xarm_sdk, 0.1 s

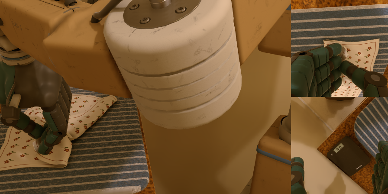R 647 4 266, 0 0 -100, 0 100 0, 156, tips 0 -96 181, 43 93 184, 14 93 184, -14 93 184, -43 93 184. L 411 495 161, 16 -18 -97, 74 68 0, 0, tips 0 13 179, 43 -6 183, 14 -6 183, -14 -6 183, -43 -6 183. Camera -94 785 515, 56 -69 -46, -78 -62 -1
right.set_servo_cartesian([646.7, 4.1, 265.9, -179.9, -0.2, 180.0])
right.set_gripper_position(850)
right.move_thumb(0.0, -95.8, 180.6)
right.move_index(42.7, 92.9, 183.7)
right.move_middle(14.2, 92.9, 183.7)
right.move_ring(-14.2, 92.9, 183.7)
right.move_little(-42.7, 92.9, 183.7)
left.set_servo_cartesian([411.1, 495.1, 160.8, -179.8, 13.9, 132.7])
left.set_gripper_position(0)
left.move_thumb(0.0, 13.1, 179.2)
left.move_index(42.7, -5.9, 183.3)
left.move_middle(14.2, -6.0, 183.3)
left.move_ring(-14.2, -5.9, 183.3)
left.move_little(-42.7, -5.8, 183.3)

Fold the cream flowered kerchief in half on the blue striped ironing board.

right.set_servo_cartesian([645.9, 4.7, 266.1, -179.9, -0.1, 180.0])
left.set_servo_cartesian([410.6, 495.2, 160.6, -179.8, 14.0, 132.7])
left.move_thumb(0.0, -9.9, 167.8)
left.move_index(42.7, 4.4, 178.7)
left.move_middle(14.2, 4.4, 178.7)
left.move_ring(-14.2, 4.4, 178.7)
left.move_little(-42.7, 4.4, 178.7)
